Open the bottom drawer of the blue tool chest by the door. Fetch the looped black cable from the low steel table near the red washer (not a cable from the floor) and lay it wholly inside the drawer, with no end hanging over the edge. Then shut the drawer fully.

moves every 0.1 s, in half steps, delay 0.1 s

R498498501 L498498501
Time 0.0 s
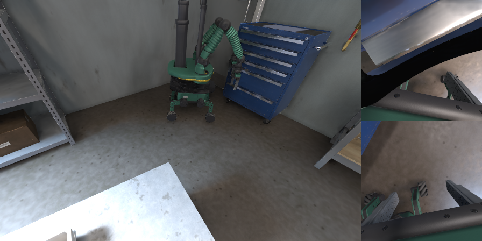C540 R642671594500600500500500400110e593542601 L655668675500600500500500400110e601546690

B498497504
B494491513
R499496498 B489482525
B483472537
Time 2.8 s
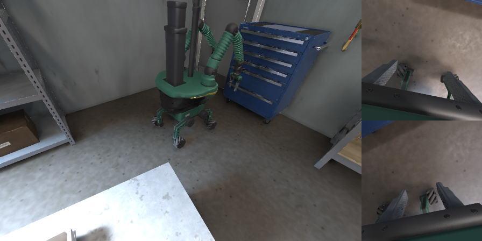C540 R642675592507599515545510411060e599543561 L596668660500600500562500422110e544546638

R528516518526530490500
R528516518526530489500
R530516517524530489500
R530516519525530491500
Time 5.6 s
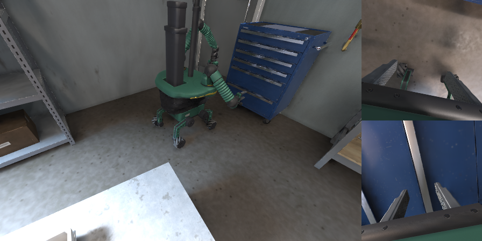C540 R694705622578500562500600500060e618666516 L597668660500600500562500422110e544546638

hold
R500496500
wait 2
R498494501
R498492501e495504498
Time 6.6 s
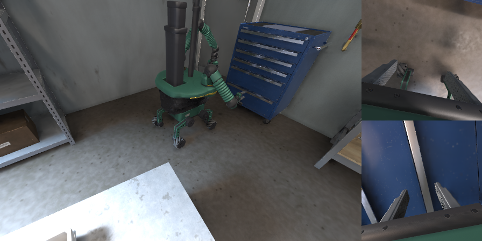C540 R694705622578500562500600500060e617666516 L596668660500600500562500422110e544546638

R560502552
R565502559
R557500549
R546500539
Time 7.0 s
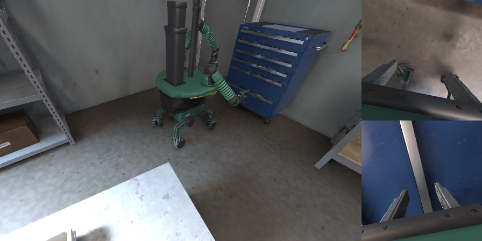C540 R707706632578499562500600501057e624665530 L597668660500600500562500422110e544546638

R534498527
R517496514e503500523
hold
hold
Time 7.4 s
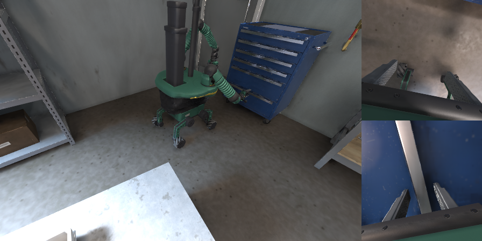C540 R711706636578500562500600501055e626664536 L597668660500600500562500422110e544546638

R500496500498500501460
R500496500497500499460
R500496500499500498460
R498496501500500500461
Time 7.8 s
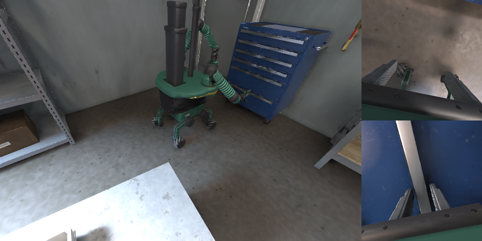C540 R712706636578500562500600500032e626664536 L596668660500600500562500422110e544546638

hold
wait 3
R491496495
R477496484
R457496467
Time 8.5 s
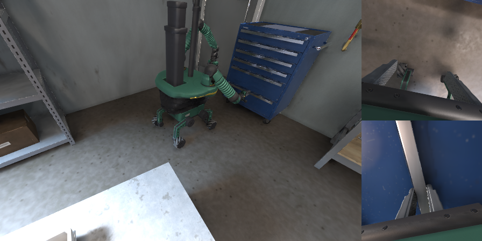C540 R711706636578500562500600500024e625664535 L597668660500600500562500422110e544546638

R433496449
R420496439
R418496438
R419496440
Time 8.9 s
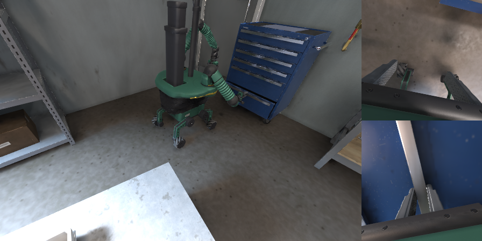C540 R697706624578500562500600500024e618666517 L597668660500600500562500422110e544546638

R419494440
R419494442
R419494442
R417494441
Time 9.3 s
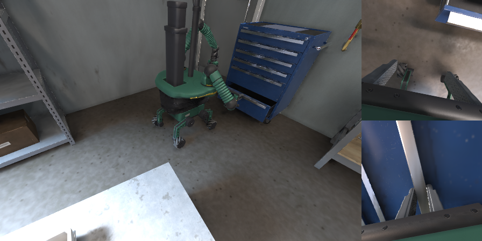C540 R682706612579500562500600500024e612664506 L597668660500600500562500422110e544546638

R415494441
R415494441
R415494441
R422494447
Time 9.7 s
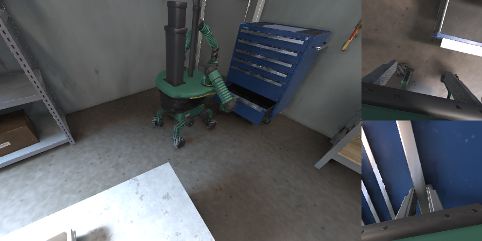C540 R664706598579500562500600500024e606659494 L597668660500600500562500422110e544546638

R436494459
R456494476500498500500
hold
R491494504
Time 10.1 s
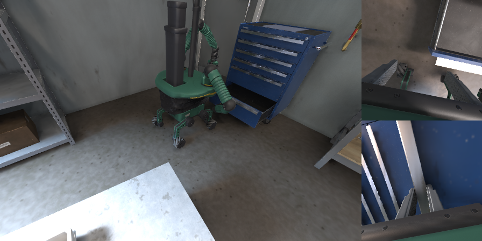C540 R651706588579500562500600500024e602654487 L597668660500600500562500422110e544546638

hold
hold
R498496501500500500500
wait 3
R500496500
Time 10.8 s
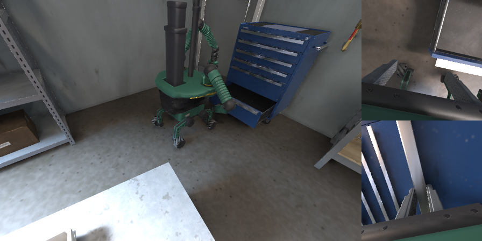C540 R651706588579500562500600500024e602654487 L596668660500600500562500422110e544546638

hold
hold
hold
R500496500500500500531
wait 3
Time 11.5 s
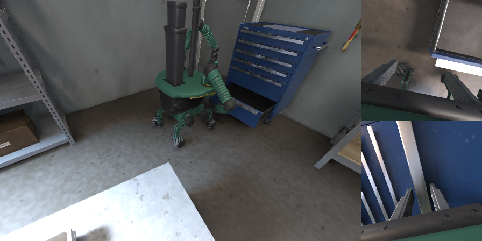C540 R651706588579500562500600500045e602654487 L596668660500600500562500422110e544546638

hold
hold
R490496493 L495498504
R464490468497496499500 L481498522
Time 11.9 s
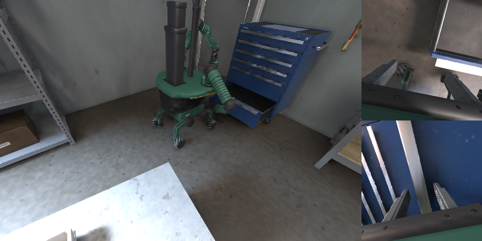C540 R651706588579500562500600500055e602654487 L596668660500600500562500422110e544546638

R448478442496494500500 L467496539
R478458426488490499500 L462496547
R519440424481486497500e520366452 L462498547
R541432425479482498500e523344463 L462498547
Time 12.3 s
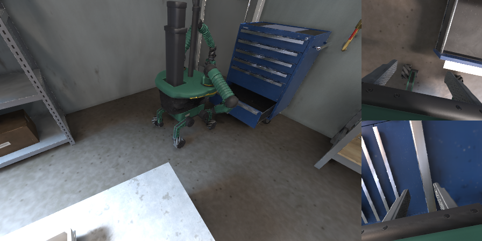C540 R645700575575504566500600493055e602643480 L590668668500600500562500421110e542545640

R544430426479482498500e524342485 L461498546
R542430427478482499500e519338503 L461498546
R540432428475480498500 L464498542
R536438427472478497500 L479496527
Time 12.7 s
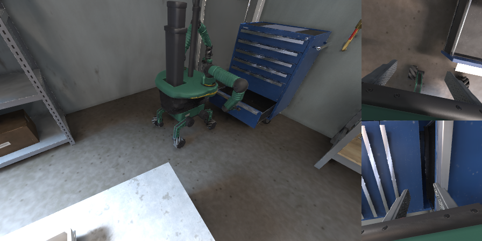C540 R654686559565516574502597477055e606608476 L582668678500600500562500421110e539545644

R529444428472476497500
R523450433471476498500 L498498501
R519454439471476498500
R517456440471476498500
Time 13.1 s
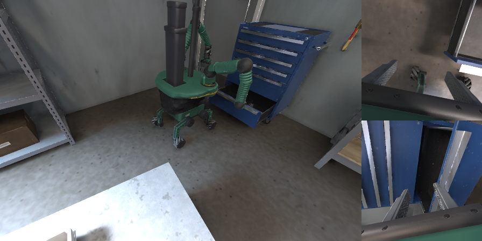C540 R661674543550535579510589455055e607574488 L581668680500600500562500422110e538545645

R516458438471476498500
R516458438471476498500
R516458438471474498500e495458537
R516456438471474498500e495466533
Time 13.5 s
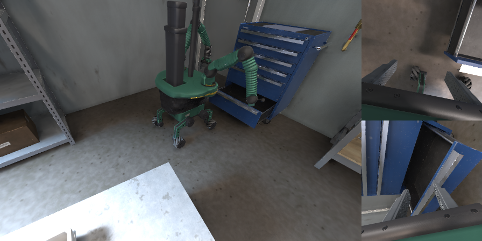C540 R664665529536552577520577439055e607562498 L581668680500600500562500422110e538545645

R515458436469476499500e499472531
R511458436470476500500
R507458431471476500500
R500458426471476498500
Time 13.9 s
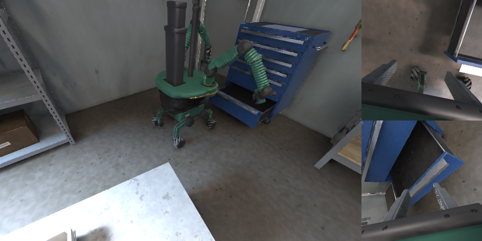C540 R667657515523568569532562428055e606557504 L581668680500600500562500422110e538545645

R494458422469474499500
R488458418469474499500
R482458414470476500500
R474460407471476500500
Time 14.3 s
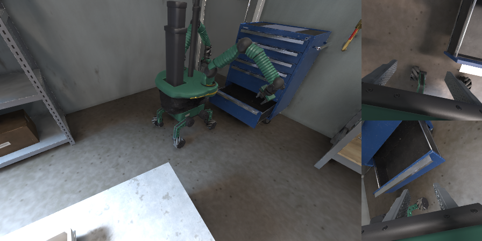C540 R665649500514581557545546423055e606555507 L581668680500600500562500422110e538545645

R468458403471474498500e507498510
R458460400471474498500e513498518
R452460401471476500500e514500518
R447464401472478501500e514504511
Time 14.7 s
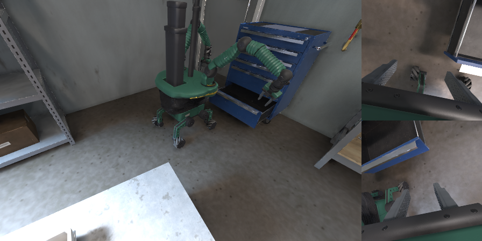C540 R656640476505592538560527425055e607554510 L581668680500600500562500422110e538545645

R445466400474478501500e514506507
R445466400473478499500e515508504
R445464400473478499500e513510501
R445466400474480501500e515514495
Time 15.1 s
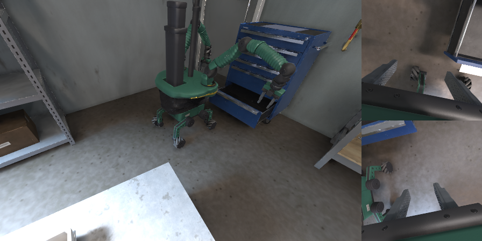C540 R646633458501598522570515430055e609555511 L581668680500600500562500422110e538545645

R443466401474480501500e516516491
R445466400473478499500e514518487
R449468409476480500500e505516482
R467480445485488500500e501508487
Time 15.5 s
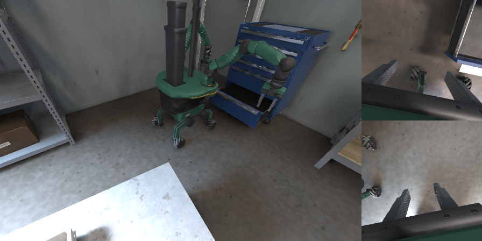C540 R634625435500600502581501441055e612559508 L581668680500600500562500422110e538545645

hold
hold
hold
hold
